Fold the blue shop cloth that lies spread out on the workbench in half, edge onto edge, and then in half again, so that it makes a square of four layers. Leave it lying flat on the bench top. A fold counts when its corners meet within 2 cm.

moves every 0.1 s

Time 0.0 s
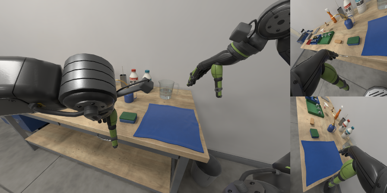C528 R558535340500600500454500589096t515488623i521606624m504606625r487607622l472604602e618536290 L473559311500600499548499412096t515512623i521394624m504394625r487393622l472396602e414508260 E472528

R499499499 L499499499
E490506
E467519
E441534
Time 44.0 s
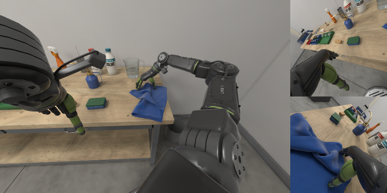C539 R504594394499600500400499493096t516487623i521606624m505606625r488607622l472605602e577543342 L449555299500600499573499432096t515512623i521394624m504394625r487393622l472396602e409505232 E453539

R475502512500491499500
R474502513500491499500
R474502514500491499500m499501500
R476501512500491499500
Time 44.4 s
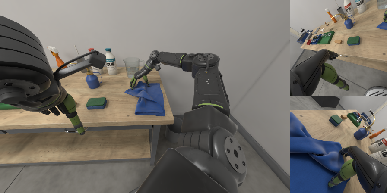C539 R494594400500600500402500479096t516488623i521606624m505606625r488607622l472605602e562537349 L449555299500600499573499432096t515512623i521394624m504394625r487393622l472396602e410505232 E453539

R484494507501494500500t499502500
R493483501501498500500
R494467495t499500500m499500500
R491457491
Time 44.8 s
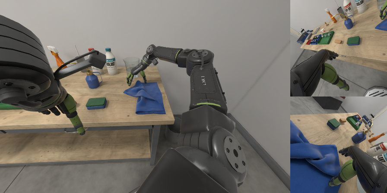C539 R490585400500600500403500476096t515489623i521606624m504607625r488607622l472605602e556533349 L449555299500600499573499432096t515512623i521394624m504394625r487393622l472396602e410505231 E453539

R493470492t500499500m500499500
R497489496
hold
hold
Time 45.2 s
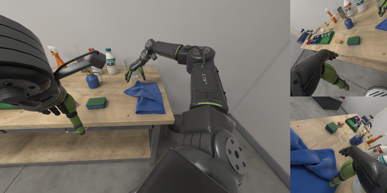C539 R489580399500600500403500476096t515488623i521606624m504606625r488607622l472605602e555531349 L449555299500600499573499432096t515512623i521394624m504394625r487393622l472396602e410505231 E453539

hold
hold
R493498493500494500500t500511501i500488501m500488500r500488500l501491505
R486499489500489500500
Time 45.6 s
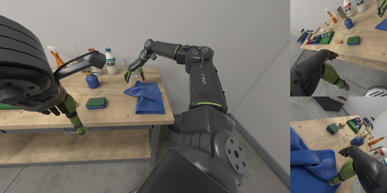C539 R486580398500600500405500470090t515494624i521598626m504600625r488600622l472600605e554531349 L449555299500600499573499432096t515512623i521394624m504394625r487393622l472396602e409505231 E453539

R482500488500487500500t500513501i500487500m500488500r500489500l501492504
R483500488500487500500t500512500i500489500m500488500r500488500l500489503
R484501487500487500500t500512500i500488500m500488500r500488500l500489502
R484501487501487500500t500511500i500488500m500488500r500488500l500489501
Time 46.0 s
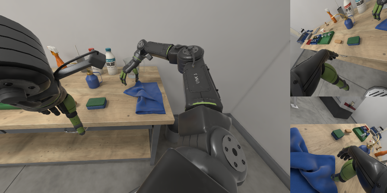C539 R479581393500600500412500452060t515509625i521583625m504584625r488585622l473586609e546530351 L449555299500600499573499432096t515512623i521394624m504394625r487393622l472396602e410505231 E453539

R484503488501487500500t500511500i500489500m500488500r500488500l500494500
R485506489500487500500t500509500i500495500m500495500r500495500l500494500
R487510490500487500500t500502500i500496500m500495500r500495500l500495500
R489511491500487500500t500502500
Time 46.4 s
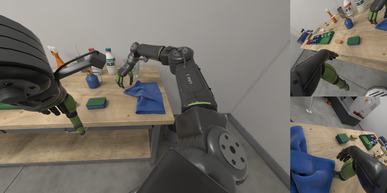C539 R473584389500600500424500436043t515517625i521575625m504576625r488577622l473578609e538532352 L449555299500600499573499432096t515512623i521394624m504394625r487393622l472396602e410505231 E453539

R493507494500492500500t500505499i500495499m500497499
Rt500502500i500499500m500499500
Ri500501500
hold
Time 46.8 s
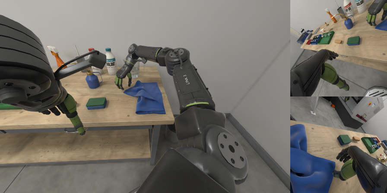C539 R472586389500600500427500432039t515519624i521574625m504574625r488575622l473577609e535533352 L449555299500600499573499432096t515512623i521394624m504394625r487393622l472396602e410504231 E453539

hold
hold
R500508492
R500518487
R500519491
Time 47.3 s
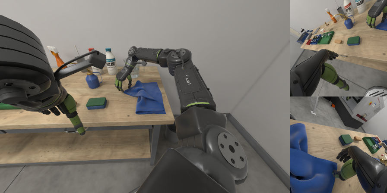C539 R472589387500600500427500432040t515519625i521574625m504574625r488575622l473577609e538534352 L449555299500600499573499432096t515512623i521394624m504394625r487393622l472396602e410505231 E453539

R500516496e500503501
R500509498
hold
hold
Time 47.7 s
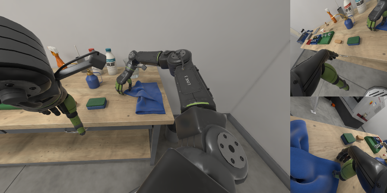C539 R472594386500600501426501432041t514519624i521574625m504574625r488575622l473577609e538534353 L449555299500600499573499432096t515512623i521394624m504394625r487393622l472396602e410505232 E453539

Rt501501500
Rt501506500i500495500m500495500r500495500l500494500
Rt501505500
R501502499m500495500r500495500l500494500
Rt501506500i500495500m500495500r500495500l500495500
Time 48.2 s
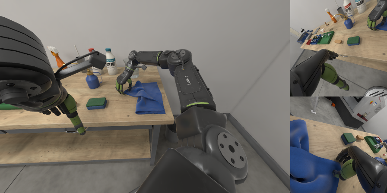C539 R472594386500600501426501432035t514520625i521570625m504570625r488571622l473572609e538534353 L449555299500600499573499432096t515512623i521394624m504394625r487393622l472396602e410505232 E453539

Rm500495500r500495500l500495500
Rt500506500i500495500m500495500r500495500l500495500
Rt500501500i500495500m500495500r500495500l500495500
Ri500495500m500495500r500495500l500495500
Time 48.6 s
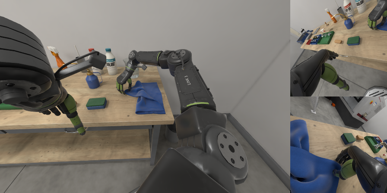C539 R472594386500600501426501432027t514522625i521564625m504563626r488564622l472565609e538534353 L449555299500600499573499432096t515512623i521394624m504394625r487393622l472396602e410505232 E453539

Ri500495500m500494500r500495500l500495500
Ri500495500m500494500r500494500l500496500
Ri500495500m500494500r500494500l500495500
Ri500495500m500494500r500494500l500495500
